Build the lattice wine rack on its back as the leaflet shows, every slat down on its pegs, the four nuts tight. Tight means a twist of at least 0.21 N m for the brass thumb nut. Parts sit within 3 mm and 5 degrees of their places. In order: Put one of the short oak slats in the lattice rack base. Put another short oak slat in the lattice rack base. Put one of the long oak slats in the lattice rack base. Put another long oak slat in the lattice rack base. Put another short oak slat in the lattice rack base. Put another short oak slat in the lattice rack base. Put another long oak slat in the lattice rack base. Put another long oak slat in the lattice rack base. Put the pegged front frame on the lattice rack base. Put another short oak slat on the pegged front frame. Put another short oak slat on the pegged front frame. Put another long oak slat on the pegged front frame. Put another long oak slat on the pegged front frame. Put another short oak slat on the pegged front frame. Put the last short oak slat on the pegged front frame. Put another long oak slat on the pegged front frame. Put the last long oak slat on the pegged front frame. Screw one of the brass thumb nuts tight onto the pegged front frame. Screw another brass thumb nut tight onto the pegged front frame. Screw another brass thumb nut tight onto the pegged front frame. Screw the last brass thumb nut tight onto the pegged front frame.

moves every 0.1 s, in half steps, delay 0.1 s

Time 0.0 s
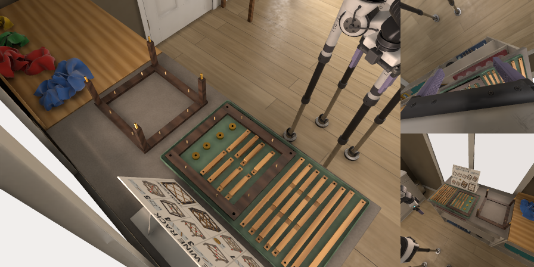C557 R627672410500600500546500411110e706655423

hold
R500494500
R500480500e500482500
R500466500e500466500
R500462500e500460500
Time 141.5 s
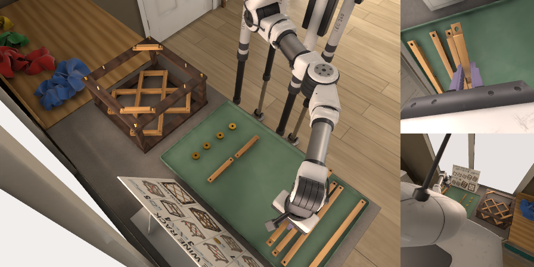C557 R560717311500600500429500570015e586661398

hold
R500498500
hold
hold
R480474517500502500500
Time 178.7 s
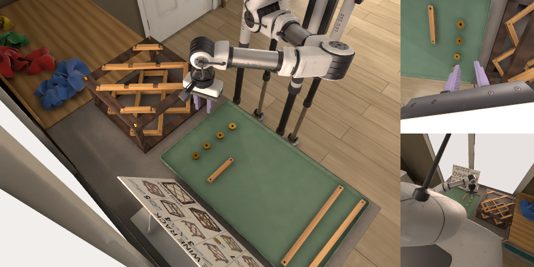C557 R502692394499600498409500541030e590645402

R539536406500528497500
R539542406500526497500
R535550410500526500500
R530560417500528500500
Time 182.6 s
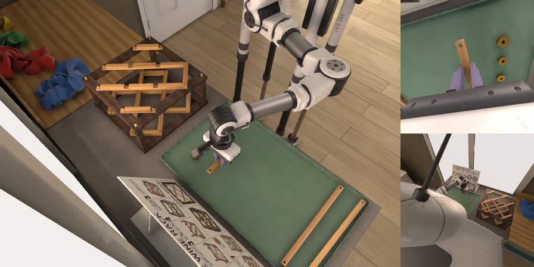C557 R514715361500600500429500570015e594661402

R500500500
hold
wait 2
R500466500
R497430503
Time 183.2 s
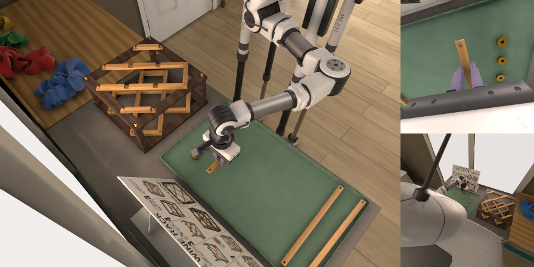C557 R514715361500600500429500570015e594661402

R481414518500496500500
R460420534500492500500
R437436545500488500500
R425452552501484499500
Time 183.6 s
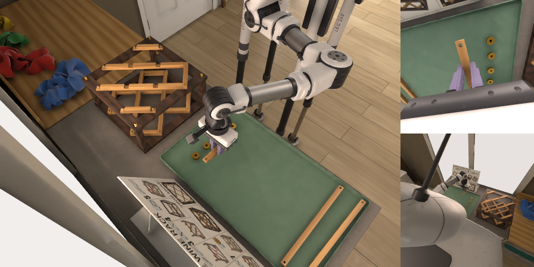C557 R510698365500600500426500568015e591652402

R420462556500482500500
R420466556500482500500
R420472559501482501500
R417478562501482501500e432484485
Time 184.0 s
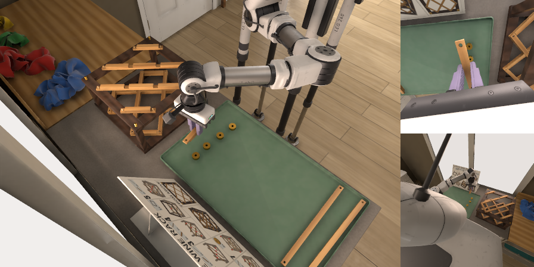C557 R493689377500600500418500558015e579645398

R417480562500482500500
R416482560500480500500
R415484562500480500500
R413484560500482500500
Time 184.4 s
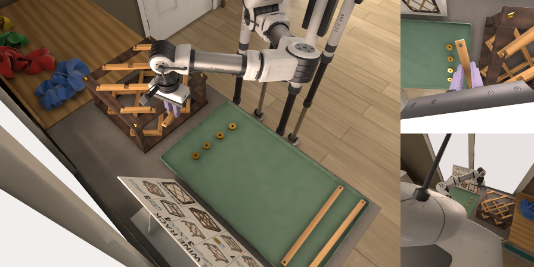C557 R475685390500600500411500545015e564640396

R412486559501482501500
R415488559500482503500
R415490559499482501500
R415488562500482500500
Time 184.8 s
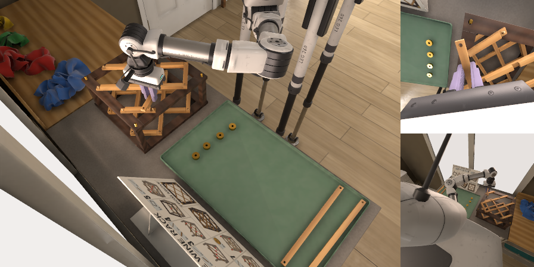C557 R456682404500600500405500532015e545635397

R415492562500482500500e411494520
R416496557499482501500
R416496554499482501500
R416496557501482501500
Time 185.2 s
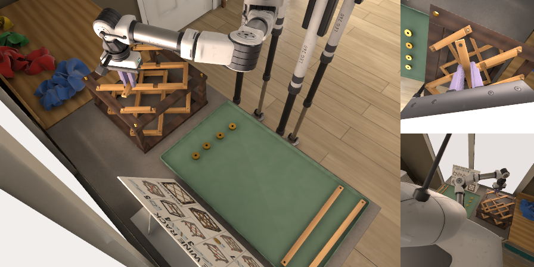C557 R437680417500600500402500519015e525633402

R415502559501482501500
R416510557499482501500
R419518554499484501500
R429526550500488500500
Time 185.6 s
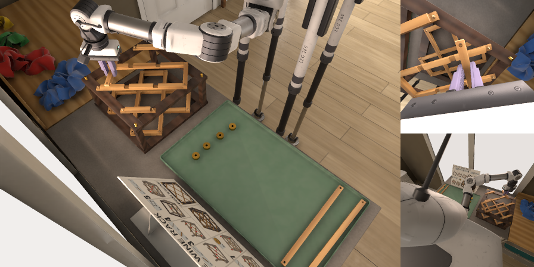C557 R419680429500600500400500505015e506633411

R454534534
R479536515
R494524503500500503500
hold
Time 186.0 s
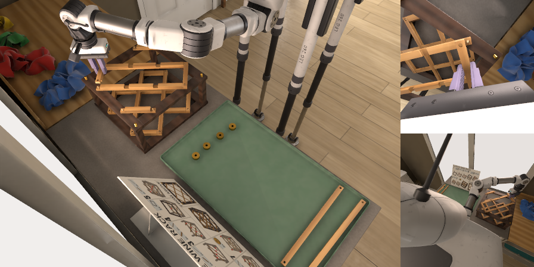C557 R408687437501600500400501499015e496637417

hold
hold
R490504501
R480508503
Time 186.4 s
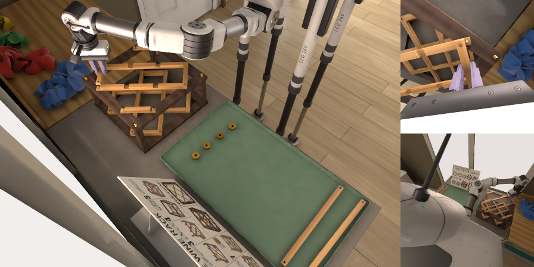C557 R408688437500600500400500500015e496637417

R483508503
hold
hold
hold
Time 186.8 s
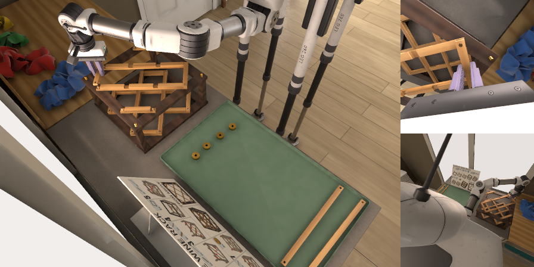C557 R405689438500600500400500500015e493638419

hold
R499510501
R500520500
R500520500
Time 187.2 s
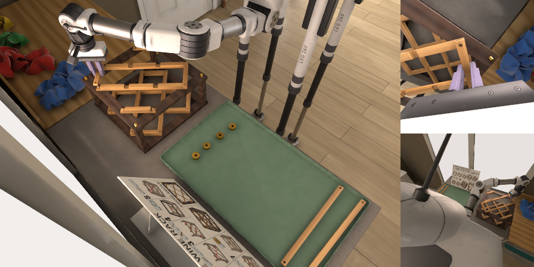C557 R405690438500600500400500500015e493638419

R500514497
R500506500
R503506503
R500504503
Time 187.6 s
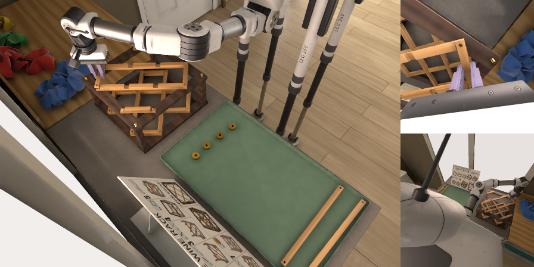C557 R405693438500600500400500500015e493640418

R497500503
R497500503
R497502500
R499506499
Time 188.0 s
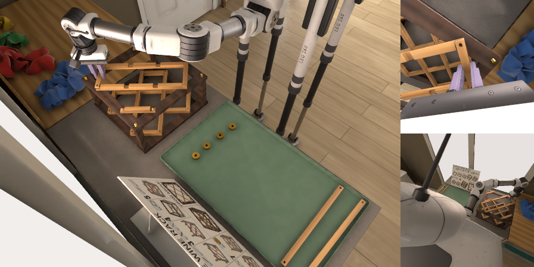C557 R405694438500600500400500500015e493640418

R499508499
R500506500
hold
hold
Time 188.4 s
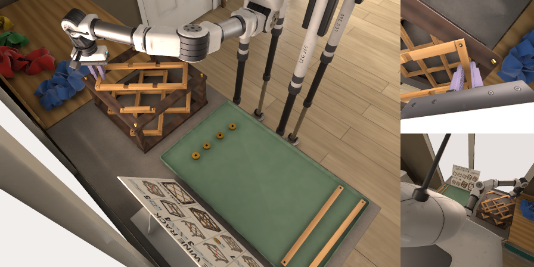C557 R405694438500600500400500500015e493640418

R500504500500500500515
R500504500500500500512
hold
hold
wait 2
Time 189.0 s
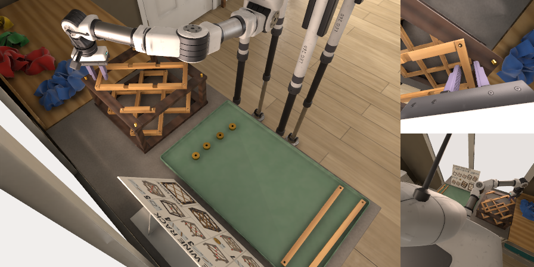C557 R405695438500600500400500500027e493641418

R509484494
R524458487
R548450472500492500500
R574468458500478500500
